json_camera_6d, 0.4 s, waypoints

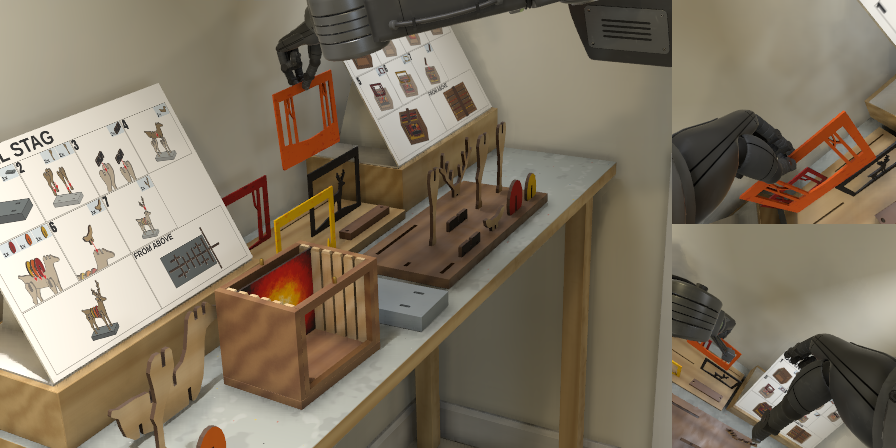R 122 -466 1774, 5 92 38, -82 -17 54, 81, tips 13 -10 103, 18 89 104, 3 89 105, -11 90 102, -24 88 86. L -56 -237 1826, 1 91 40, 84 21 -50, 0, tips 13 -34 104, 20 -43 105, 6 -43 105, -8 -35 47, -18 -35 43. Base. Camera 763, -5 -92 -38
{"right": {"position": [0.122, -0.466, 1.774], "rotation": [-0.566, 0.339, -0.751, -0.822, -0.172, 0.542], "gripper": 0.081, "thumb": [0.013, -0.010, 0.103], "index": [0.018, 0.089, 0.104], "middle": [0.003, 0.089, 0.105], "ring": [-0.011, 0.090, 0.102], "little": [-0.024, 0.088, 0.086]}, "left": {"position": [-0.056, -0.237, 1.826], "rotation": [0.544, -0.344, 0.765, 0.839, 0.214, -0.501], "gripper": 0.000, "thumb": [0.013, -0.034, 0.104], "index": [0.020, -0.043, 0.105], "middle": [0.006, -0.043, 0.105], "ring": [-0.008, -0.035, 0.047], "little": [-0.018, -0.035, 0.043]}, "base": [0.000, 0.000, 0.000]}

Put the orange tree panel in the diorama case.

{"right": {"position": [0.122, -0.466, 1.775], "rotation": [-0.566, 0.339, -0.751, -0.822, -0.173, 0.542], "gripper": 0.081, "thumb": [0.013, -0.010, 0.103], "index": [0.018, 0.089, 0.104], "middle": [0.003, 0.089, 0.105], "ring": [-0.011, 0.090, 0.102], "little": [-0.024, 0.088, 0.086]}, "left": {"position": [-0.050, -0.209, 1.751], "rotation": [0.524, -0.344, 0.779, 0.850, 0.159, -0.502], "gripper": 0.000, "thumb": [0.018, -0.064, 0.086], "index": [0.015, -0.026, 0.097], "middle": [0.004, -0.026, 0.094], "ring": [-0.009, -0.036, 0.046], "little": [-0.018, -0.034, 0.044]}, "base": [0.000, 0.000, 0.000]}
